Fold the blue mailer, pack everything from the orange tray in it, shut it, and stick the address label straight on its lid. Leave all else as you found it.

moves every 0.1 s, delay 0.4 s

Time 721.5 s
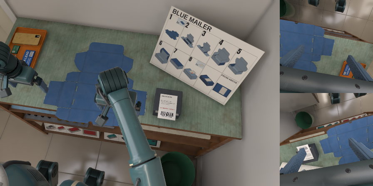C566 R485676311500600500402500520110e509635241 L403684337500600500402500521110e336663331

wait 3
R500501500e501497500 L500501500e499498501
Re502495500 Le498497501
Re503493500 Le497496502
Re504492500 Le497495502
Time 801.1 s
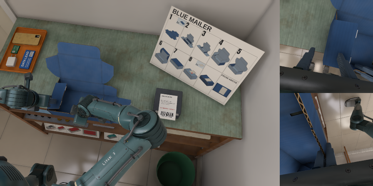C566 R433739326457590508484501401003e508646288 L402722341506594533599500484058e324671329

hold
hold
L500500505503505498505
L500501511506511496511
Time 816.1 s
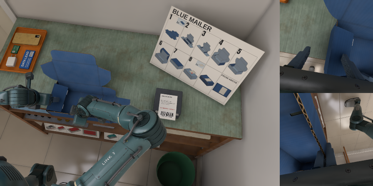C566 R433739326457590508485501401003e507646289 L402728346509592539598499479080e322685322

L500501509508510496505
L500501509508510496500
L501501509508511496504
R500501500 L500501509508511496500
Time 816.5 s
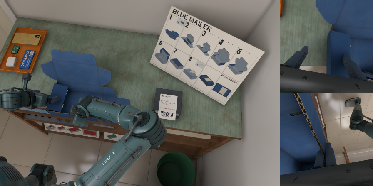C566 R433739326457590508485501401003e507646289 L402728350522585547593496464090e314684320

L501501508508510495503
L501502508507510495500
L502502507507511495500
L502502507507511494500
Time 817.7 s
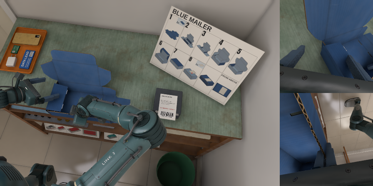C566 R433739326457590508485501401003e507646289 L404728359566558548563491423106e297681312

L505502505503512493500
L504502504503512494500
L504502503502512495500
L505502502502512495500
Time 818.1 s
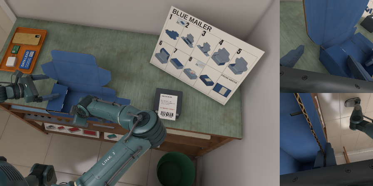C566 R433739326457590508485501401003e507646289 L406728361580548537548488413110e297676315

L505501501502513495500
L505501500502513496500
L505501498501513497500
L505501497501513497500
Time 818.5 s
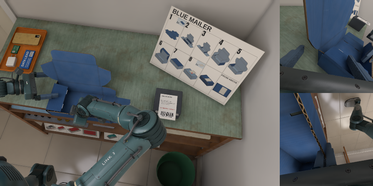C566 R433739326457590508485501401003e507646289 L408729362590538523530487405109e302668321

L506501495501514497500e520495510
L505502493501514497500
L505502490501514498500
L504502486502515499500
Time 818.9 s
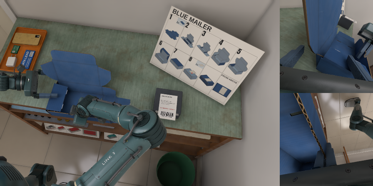C566 R433739326457590507485501401003e507646289 L410728362595532506510488401109e309664326

L503502486502512500500
hold
hold
hold
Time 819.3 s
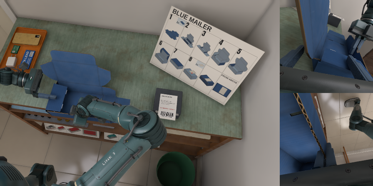C566 R433739326457590507486501401003e508647288 L412728358595528487489489401109e317663329

L500503496500501500496
L500502495500500500492
L500502495
L500502497501499500496
L500502496501499500500
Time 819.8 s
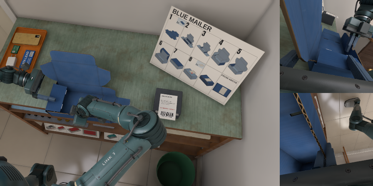C566 R433739326457590507486501401003e508647288 L413728357595528483485489402109e318663330

L501501497501499500495
L501501497500499500500
L500501498500499500496
L500501497500499500500
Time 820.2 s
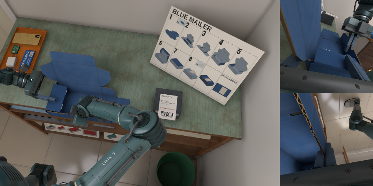C566 R433739326457590507486501401003e508647288 L412728355595527484486489402097e316664329

L500501498500498500500
L500501498
hold
hold
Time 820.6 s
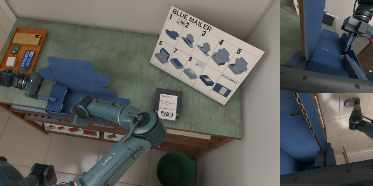C566 R433739326457590507486501401003e508647288 L412728354595527485488490401088e315664328

R500501501500501500514
R500501501500501500511
hold
R500500501
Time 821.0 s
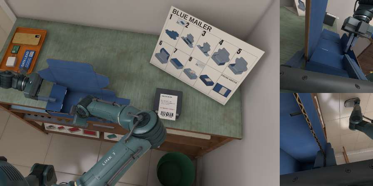C566 R433739326457590507486501401003e508647288 L412728354595527487489489401088e314664328

R500500501500500500514
hold
hold
hold
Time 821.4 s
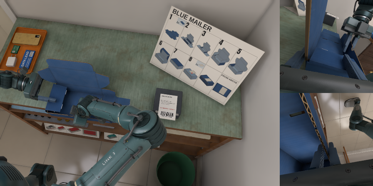C566 R433739326457590507485501401014e508647288 L412728353595527487489489401088e314664328

R500499501501500500514
R497495503505500499500e500497500
R494491504510500497517e502499498
R490490505513500497500e503504498
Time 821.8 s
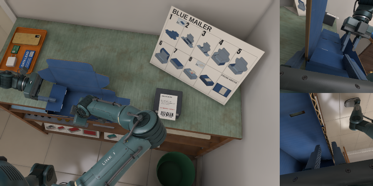C566 R433739326457590507485501401028e507647289 L412728353595527487489489401088e314664328

R488490506514500498508e503509497 Le500499500
R487490506513500498500
R485491505512500498500
R481493504509500499500
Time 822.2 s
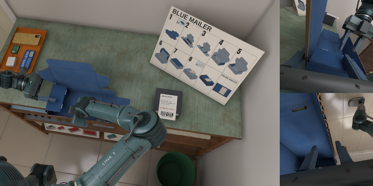C566 R431737327460590517486512402054e508647288 L412728353595527487489489401088e314664328

R480497503506500499500
R481500503
R483502502501500500504
R489502502
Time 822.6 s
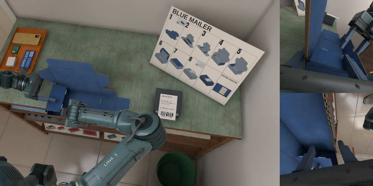C566 R425733329462586533486530406059e507651289 L412728353595527487489489401088e314664328

hold
R500500500500500500497
hold
hold
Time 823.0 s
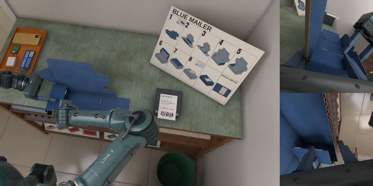C566 R417733330463585536486534407063e503654293 L412728353595527487489489401088e314664328

hold
hold
R500501502500500500497
R500501503500500500490
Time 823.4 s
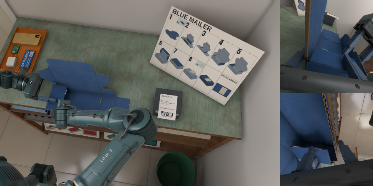C566 R417733331463585536486534407060e502654293 L412728353595527487489489401088e314664328

R499501503500500500496
R499501503
R499501504500500500497
R499501504501500500492
R498501505
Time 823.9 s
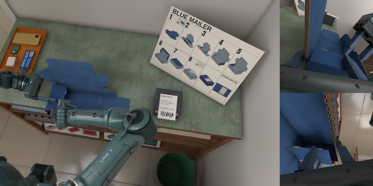C566 R417733331463585536486534407052e502654293 L412728353595527487489489401088e314664328

R498501504 L501500499
R499501504
hold
hold
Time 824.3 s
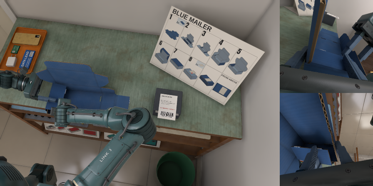C566 R416733332463585537486534407046e502655294 L412728354595527487490490401088e314664328

hold
R500499502498499500500 L501499499500501499505
R500497502495499501503 L501498499
R499496500494499501500
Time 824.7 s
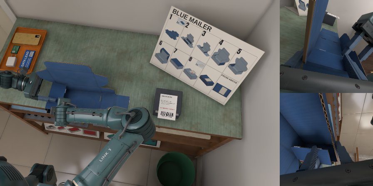C566 R416733333463585537486534407046e501655294 L412728354595527487490490401088e314664328

R499497499494499501500 L500498500500500500496
R500497499494498501500 L500499500
R501496501495499501495
R501497501496500501500e498492502
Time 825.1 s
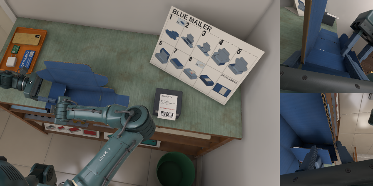C566 R416732333462587531487528405049e501652295 L412728354595527487489490401093e314664328

R500498502498500501492
R500499502
R500500502499500500497
R501500503
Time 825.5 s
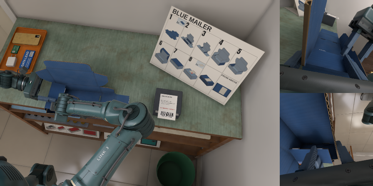C566 R416731333460588524488521403045e500648295 L412728354596527487489490401090e314664328

R500500503499500500497
R500499502
R500499502499500500500
hold
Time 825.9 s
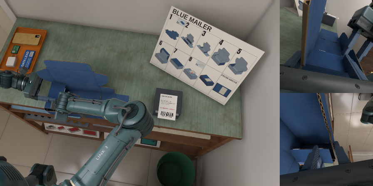C566 R416731334460589522488519403039e499647296 L412728354596527487490490401090e314664328

hold
hold
R499500501 L499499499500503500504
R497500501 L499499500500505500500
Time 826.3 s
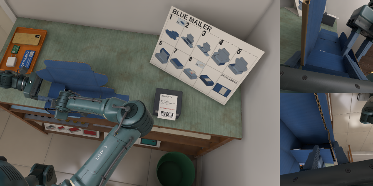C566 R416731334460589521488517402036e499647296 L412728354596527487490490401090e314664328

R497500501 L499498501500506501500
R497501501500499500500 L498498501500506501500
L497498501500506500500
R498500500 L497499500500506500500
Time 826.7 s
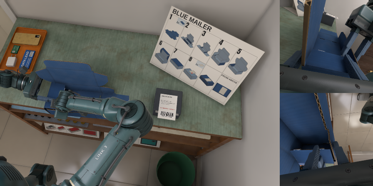C566 R416731334460589521488518402036e499647296 L412727354595527484486490401094e315663329

R497500500499500500500 L498498501500505500500
R497500500 L499498501500505500500e505502501
R497501500500499500500 L499499500500506500500
R497501499 L498499500500506500500
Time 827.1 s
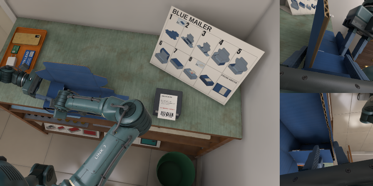C566 R415731335460589521489517402036e498647297 L411727354593527475477490403094e318662330

R497501500 L498499500500505500500
R498501500499500500500 L498499501500505500500
R499500501 L498499501500506501500
L498499501500505501500
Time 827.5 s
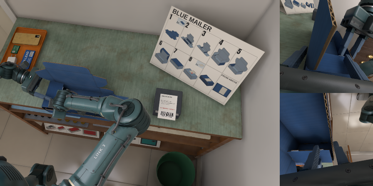C566 R413731334459589520490517402036e497648297 L410726354591528468469490405094e321663331

L499499500500503500500
hold
hold
hold
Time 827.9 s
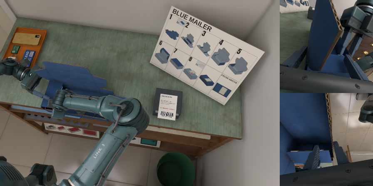C566 R413731334459589519490516402036e496648298 L409726355588528461462490408094e324663331

hold
hold
hold
L500499499
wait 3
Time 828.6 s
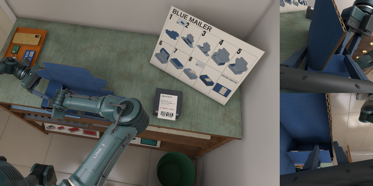C566 R413731335459589519490516402036e496648298 L409726355587528460461490408094e325663331

R504501498502501500512 L498498506500499500506
R508500495504502500524 L496496512500498500511
R510499494504502500500 L495496513501498501500
R511497494503502500516 L495496512501498501503
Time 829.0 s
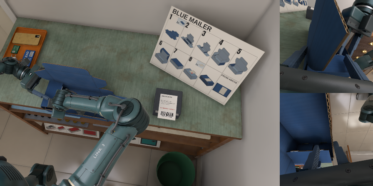C566 R413731335459589519490516402036e496648298 L409725355587528460461490408094e324663331

R512493495502502499500e509493492 L494496512501497501500
R513489495 L493496512501496501500
R513485497498501500500 L492497511501495501500
R514483499496501501495 L492498511500495501500
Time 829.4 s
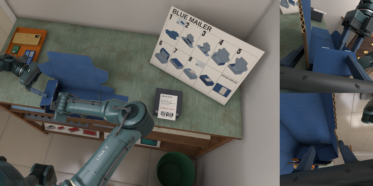C566 R417730332460588525487522403066e501648294 L407724360588529463464490407108e324662331

R515483500495502502500 L491498510500495502500
R515484500494503502492 L491498510501495502500
R514486500494504503500 L490498509502496502500
R513489500494505504500e509495489 L489498509501496503500
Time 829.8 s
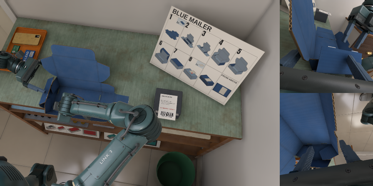C566 R423724331460589524485520403066e506642290 L404722365590531469471490405108e321661331

R512492500494505504500 L490497509501496504500
R511494501494506503495 L490496508502497503500e490494497
R510495500494506503500 L489496507503497504500
R509495500495506504497 L489496505502498504500
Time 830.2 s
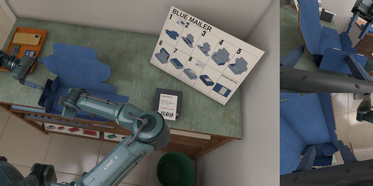C566 R429718331458589519478510403058e510639285 L399721369591535476478491403108e317658330

R510495499495506504500 L489496504502498504500e489494496
R510496500495506504500 L490496503502499505500
R509497501495506503500 L491496502503499505500
R509497500495507503495 L493495500503499505495e489492496
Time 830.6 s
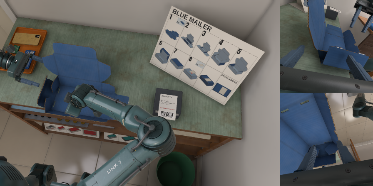C566 R434715331454588515469501405050e514640281 L395719372589541481482493402108e313655329

R509496501495507504500 L494494498502500505500
R509496501495506504500 L495494497502500505494
R509497501495506504500 L495493497502500505500
R509498500495506504495 L496492496502500505496
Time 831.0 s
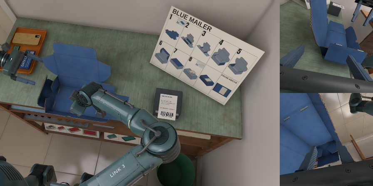C566 R438714331451586513460492409045e517640277 L391718373586548484485495401106e309651328

R509497500495507503500 L496493496502501505500e493490496
R509497501495507503500 L497492495501501505496
R509498501495506504500 L497492495501500505500
R509499500495506504495 L498492495502500505496e495490497
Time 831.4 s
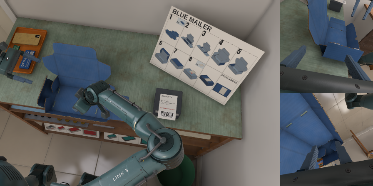C566 R442712332447584511453482414040e519642274 L389714371583555486485497401096e306646326

R509499500495506503500 L498492495502501505500
R509498500495507503500 L498492495501501505496e496492497
R509498500495507504500 L498493494501501505500
R509497500495506504495 L498493494502501505496
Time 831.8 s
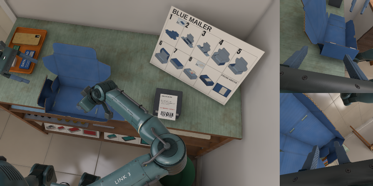C566 R446711332444582510446473421035e521643271 L387711369578561487485499401088e303641325

R509497501495506504500 L497493494502501506500e496490496
R507497501495506503500 L497493495501500505500
R504499500497504502500 L498495497501500503500
R502500500
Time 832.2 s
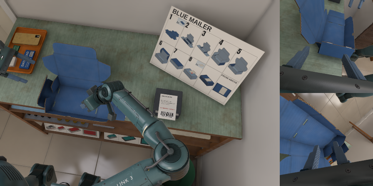C566 R450710332440580510440464429030e522644267 L386708366573567487483500401080e302637323

hold
hold
R510505506496505502496 L505502485505499502491e492497494
R522509512493510505492e500505500 L509503470511498505483e486491489
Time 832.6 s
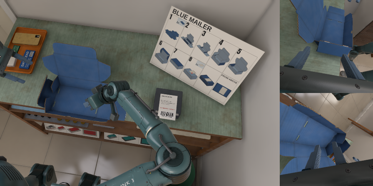C566 R452710332438578510437459434030e523645266 L386706365569571489483501401080e301634322

R527512515493512506500 L511502464513498506500e490484490
R526512515493512505495 L512501466513498505488e500477494
R519510512494509504500 L510503474510499503500
R513507509496506503500 L507504483506500502500e513480501
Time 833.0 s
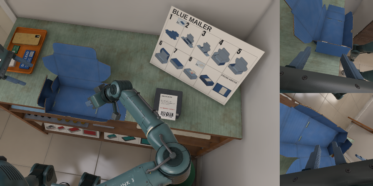C566 R456712335436577510434453441022e523646266 L387707359567574495484508402068e298632320

R510506507497505502500 L506504487505499503500e517480502
R510505507497505502500 L505504488505499503500e518481502
R510505507497505502496 L506504487504499502495e515487502
R509505507497505502500 L506505487504499502500e510496503
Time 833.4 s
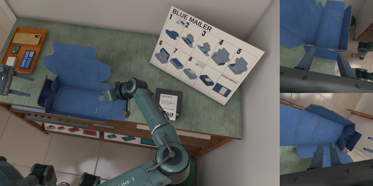C566 R465716340433573513430444455017e523649267 L392708347563578508485522404056e300623319

R508505507498505502500 L506506488504500502500e503506505
R507505507498504501500 L507506489504500501500
R507505507497504501500 L507506490504499501500
R508506506497505502500 L506505490504499502500
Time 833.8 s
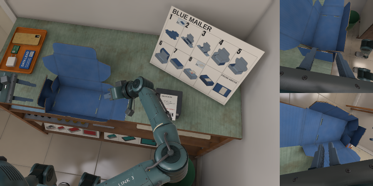C566 R469718343432572514429440464013e522651268 L394710341559579514485528405051e307617320

R511509510497507503497 L509508486506499503496e497531507
R515513517495509504506e494519508 L515514480508499503500e505544512
R516516524493511505507e489526513 L519518478510498504495
R516519527493513505500e485528516 L521519478511498504500
